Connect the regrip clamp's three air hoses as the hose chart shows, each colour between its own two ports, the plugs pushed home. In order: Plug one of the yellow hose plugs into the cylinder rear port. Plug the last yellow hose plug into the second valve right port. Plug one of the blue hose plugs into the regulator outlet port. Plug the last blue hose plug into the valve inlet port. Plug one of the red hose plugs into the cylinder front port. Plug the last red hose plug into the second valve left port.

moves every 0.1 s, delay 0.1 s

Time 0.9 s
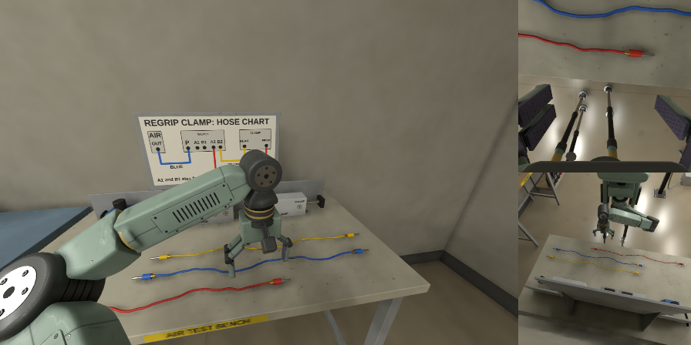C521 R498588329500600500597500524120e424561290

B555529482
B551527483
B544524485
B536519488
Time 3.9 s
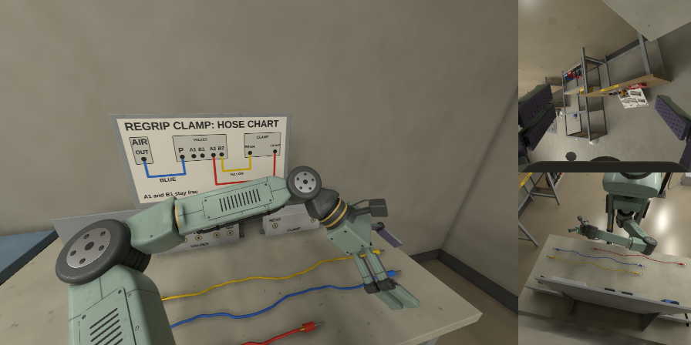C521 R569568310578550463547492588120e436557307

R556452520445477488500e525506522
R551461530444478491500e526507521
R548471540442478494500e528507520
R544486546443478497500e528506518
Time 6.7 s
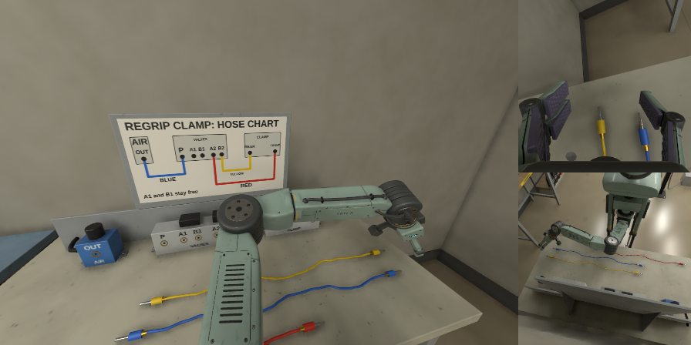C521 R612595361554577533510533406085e490558330

R482511512485491520500e534493496
R483510512485492520500
R484509513485492520500
R484510513485491521500
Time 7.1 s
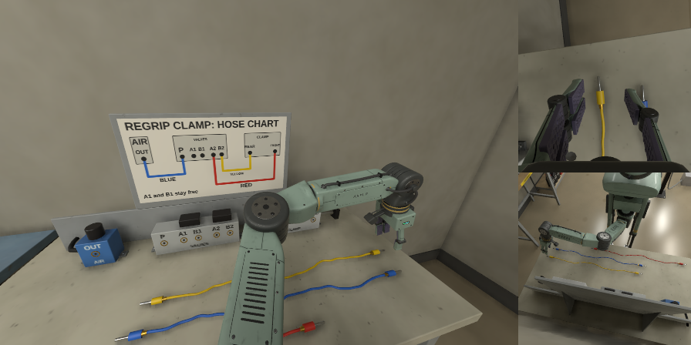C521 R604600367522596515516512402045e509557329

R486510512487492519500
R491506507492495511500
hold
hold
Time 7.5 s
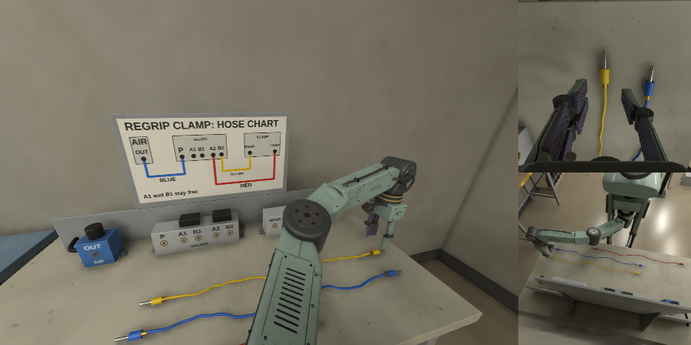C521 R599603371501600500523499403045e522559326

R500500501501500501500
hold
hold
R500513500500500500483
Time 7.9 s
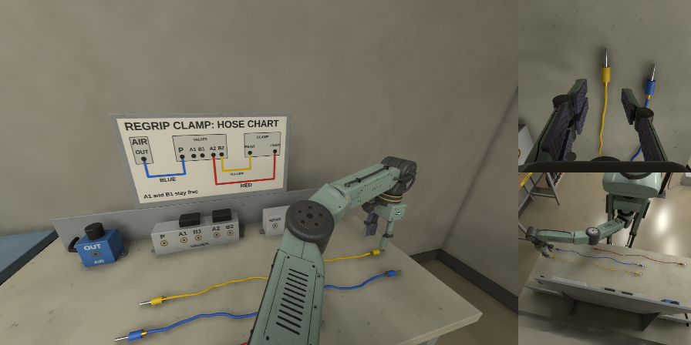C521 R599603371500600500523500403045e523559326

R501525499
R500529499500499500500e493510506
R499525499e492506504
R500520499
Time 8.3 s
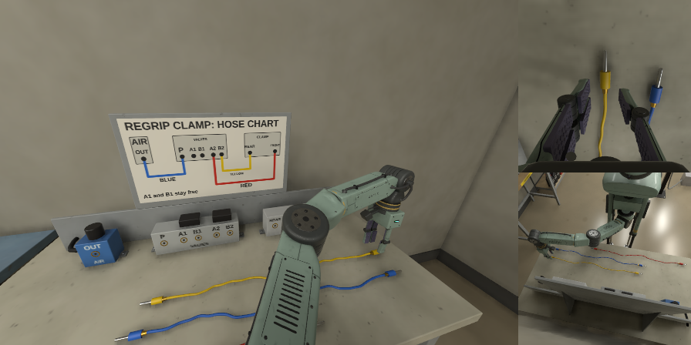C521 R599612371500600500524500403034e521563327

R500515499
R500508500
R500503500
hold
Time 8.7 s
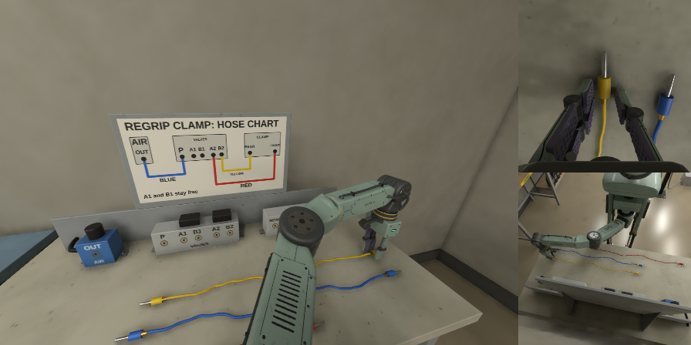C521 R599618371500600500524500403028e520565329

R500500500500500500473
hold
hold
hold
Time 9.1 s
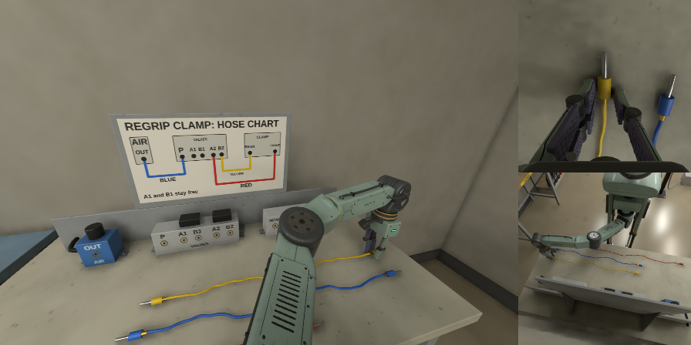C521 R599618371500600500524500403021e520565329

hold
hold
hold
hold
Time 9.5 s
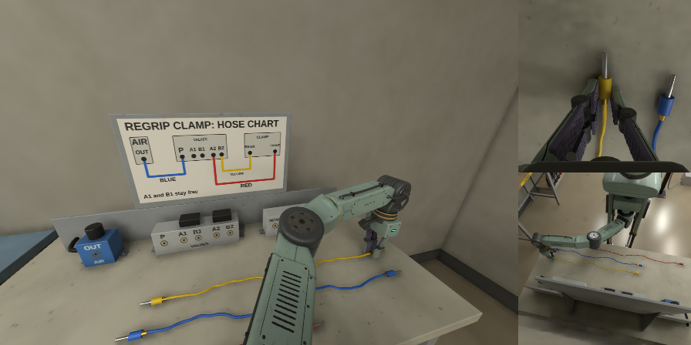C521 R599618371500600500524500403015e520565329

R497485500500499500500
R493469500500497500500
R484459499500488500500
R474459499500478500500e477475498
